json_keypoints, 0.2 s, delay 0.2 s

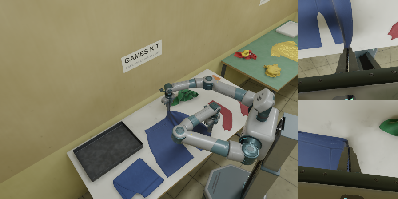R 778 -144 117, 0 1 -100, -41 -91 -1, 5. L 356 -8 194, 0 0 -100, -41 -91 -1, 4. Base. Camera 190 1139 1625, 38 -61 -70, -88 -47 -6
{"right": {"points": [778.0, -145.6, 237.4, 783.1, -132.9, 117.5, 773.1, -155.3, 117.2]}, "left": {"points": [355.5, -8.1, 314.2, 351.0, -18.5, 194.2, 360.7, 3.5, 194.3]}, "base": [0.0, 0.0, 0.000]}

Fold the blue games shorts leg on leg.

{"right": {"points": [781.1, -138.8, 235.6, 785.0, -129.1, 115.7, 776.8, -147.4, 115.6]}, "left": {"points": [359.0, -0.5, 313.1, 353.7, -12.3, 193.1, 363.9, 10.8, 193.1]}, "base": [38.9, 88.8, 0.002]}
